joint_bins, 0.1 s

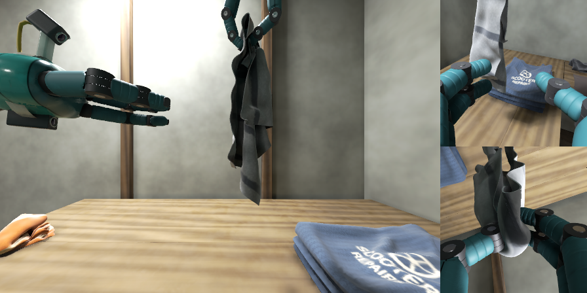R joints 129 49 -71 83 103 -98 -10, 479 -52 1312, 42 7 -91, 22 96 18, 0, tips 0 -5 141, 12 9 145, -12 8 145. L joints 42 82 -30 133 -43 15 -138, 396 85 1166, 35 -93 -9, -94 -35 0, 44, tips 0 31 145, 12 -30 147, -12 -30 147. Torso joints 485. Base. Head 0 0. Camera 198 0 1114, 100 0 0, 0 -100 0

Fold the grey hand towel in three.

128 128 128 128 128 128 128 0 128 128 128 128 128 128 128 128 128 147 132 106 133 119 113 139 85 128 127 128 128 128 128 128 130 128 128 128 128 128 128 128
